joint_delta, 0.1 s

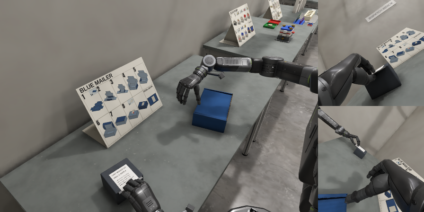R joints 75 40 -73 73 128 -53 -64, 574 -104 929, 9 41 -91, 21 88 41, 63, tips 54 -22 114, 22 57 126, 2 55 129, -13 55 123, -30 50 110. L joints -3 43 -1 94 -4 17 47, 528 363 859, 83 -25 -50, -48 14 -87, 2, tips 15 -37 125, 21 -55 126, 4 -55 127, -13 -52 122, -27 -53 109. Torso joints 266. Base. Camera 210 698 1550, 43 -68 -60, -84 -54 1

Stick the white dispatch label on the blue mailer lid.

R500500500500500500500499t500500500i500500500m500500500r500500500l500500500 L502501498500500497501498t502492496i499509498m500505497r500502500l500504500 B500500500
